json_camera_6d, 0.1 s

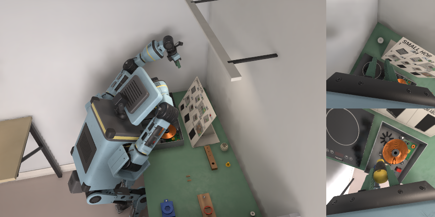R -45 -4 1819, 8 72 69, 70 45 -55, 31. L 106 -305 1920, 34 60 73, 44 58 -68, 22. Base. Camera 1454, -8 -72 -68
{"right": {"position": [-0.045, -0.004, 1.819], "rotation": [0.710, -0.529, 0.464, 0.699, 0.453, -0.553], "gripper": 0.031}, "left": {"position": [0.106, -0.305, 1.920], "rotation": [0.829, -0.555, 0.064, 0.442, 0.581, -0.684], "gripper": 0.022}, "base": [0.000, 0.000, 0.000]}

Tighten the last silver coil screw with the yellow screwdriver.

{"right": {"position": [-0.047, -0.003, 1.821], "rotation": [0.940, -0.283, 0.192, 0.333, 0.625, -0.706], "gripper": 0.022}, "left": {"position": [0.106, -0.305, 1.920], "rotation": [0.829, -0.555, 0.064, 0.442, 0.581, -0.684], "gripper": 0.022}, "base": [0.000, 0.000, 0.000]}
